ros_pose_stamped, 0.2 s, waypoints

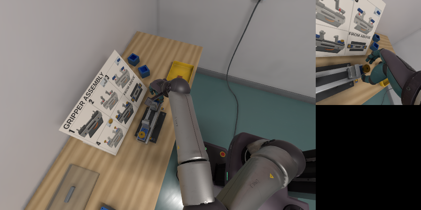R 534 -154 146, 0 0 -100, 76 -65 0, 47, tips 15 16 125, 24 78 125, 6 78 126, -10 40 66, -22 39 59. Camera 418 182 764, 14 -43 -89, -95 -32 0
pose: {position: {x: 0.5342, y: -0.1539, z: 0.1458}, orientation: {x: 0.908, y: 0.418, z: 0.001, w: 0.000}}
gripper: {position: 0.0470}
thumb: {thumb_x: 0.0149, thumb_y: 0.0158, thumb_z: 0.1245}
index: {index_x: 0.0240, index_y: 0.0778, index_z: 0.1254}
middle: {middle_x: 0.0061, middle_y: 0.0779, middle_z: 0.1257}
ring: {ring_x: -0.0095, ring_y: 0.0398, ring_z: 0.0658}
little: {little_x: -0.0216, little_y: 0.0394, little_z: 0.0591}

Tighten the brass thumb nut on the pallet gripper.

pose: {position: {x: 0.5338, y: -0.1541, z: 0.1744}, orientation: {x: 0.908, y: 0.419, z: 0.001, w: 0.001}}
gripper: {position: 0.0468}
thumb: {thumb_x: 0.0147, thumb_y: 0.0161, thumb_z: 0.1248}
index: {index_x: 0.0239, index_y: 0.0777, index_z: 0.1254}
middle: {middle_x: 0.0060, middle_y: 0.0779, middle_z: 0.1257}
ring: {ring_x: -0.0095, ring_y: 0.0398, ring_z: 0.0659}
little: {little_x: -0.0214, little_y: 0.0395, little_z: 0.0593}
